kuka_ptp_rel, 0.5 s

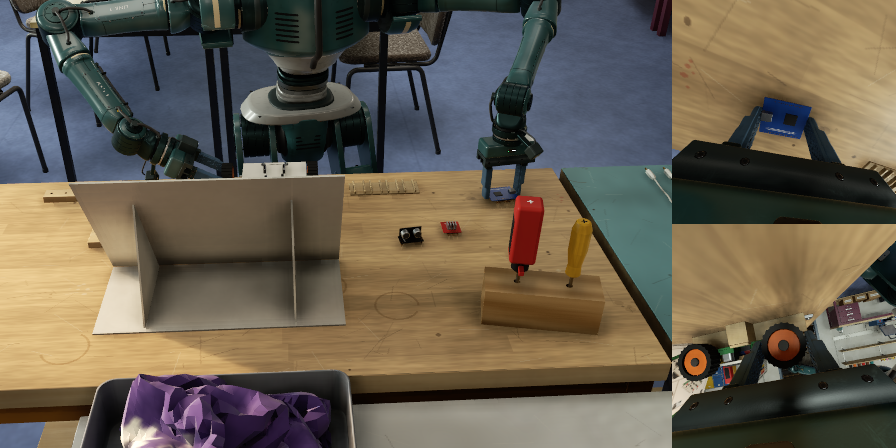R joints 42 91 -80 117 -24 41 -110, 315 -243 51, 16 87 -47, -98 18 0, 56. L joints 100 57 -123 97 -87 65 36, 460 327 17, 0 0 -100, -3 -100 0, 59. Torso joints 404. Base. Camera 1770 -355 844, -82 20 -54, 24 97 0

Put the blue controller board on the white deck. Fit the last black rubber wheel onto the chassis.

R: PTP_REL {A1 -0.01, A2 -0.80, A3 0.24, A4 1.02, A5 -1.23, A6 -1.53, A7 1.58}
R: GRIP(47.0)
L: GRIP(49.0)
